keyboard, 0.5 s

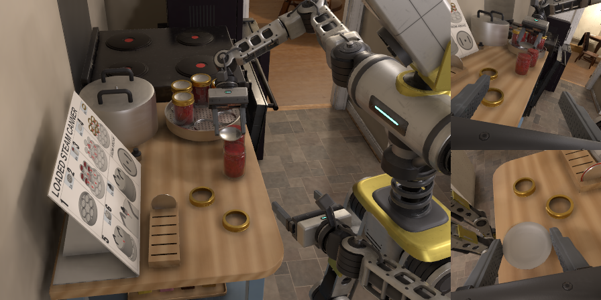R 19 758 1144, 7 64 -76, -100 0 -10, 63. L 163 714 796, -38 17 91, 92 1 38, 94. Base. Camera 891, 0 59 81, 100 -1 0

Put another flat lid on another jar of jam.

R> d8 f10 w12 k2 x3
